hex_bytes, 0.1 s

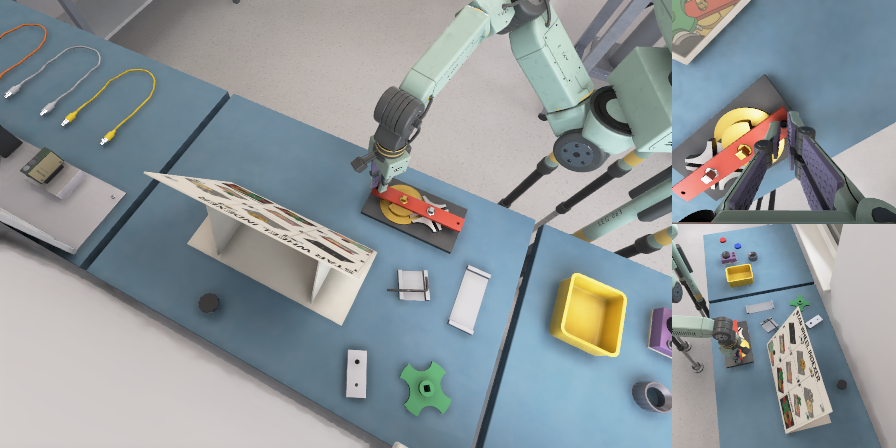R 122 715 423, 1 100 -1, -44 1 90, 8. Base. Camera 776, 2 92 40, 100 -2 0

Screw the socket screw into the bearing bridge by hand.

8007FB80D81480F903F04800800800
